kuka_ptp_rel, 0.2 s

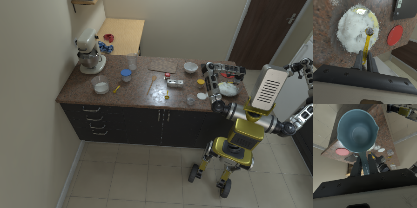R joints 113 32 -81 61 -54 95 -47, 522 -124 324, 2 57 -82, -100 4 0, 19. L joints 125 35 -116 106 91 -69 -18, 509 142 162, 45 2 -89, 89 6 45, 13. Torso joints 402. Base. Camera -919 291 1213, 61 26 -74, 43 -90 3

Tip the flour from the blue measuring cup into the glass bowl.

R: PTP_REL {A1 -0.01, A2 -0.06, A3 0.00, A4 -0.15, A5 0.00, A6 0.05, A7 -0.07}
R: GRIP(0.3)
L: PTP_REL {A1 1.08, A2 10.03, A3 -1.60, A4 11.52, A5 -14.33, A6 10.05, A7 11.55}
L: GRIP(0.2)
